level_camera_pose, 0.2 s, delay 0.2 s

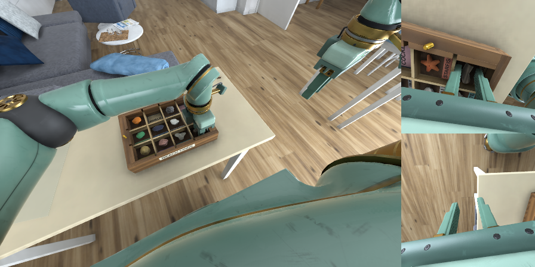R 302 252 281, 0 100 0, -82 0 -57, 35. L -6 396 249, -1 100 0, 45 1 -89, 25. Base. Camera 1230, 0 86 50, 100 0 0
R575563320500600500418500443035 L498599312499600500545501411025 B500500500

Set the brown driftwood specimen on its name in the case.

R564566333500600500414500448035 L498597312499600500545501411022
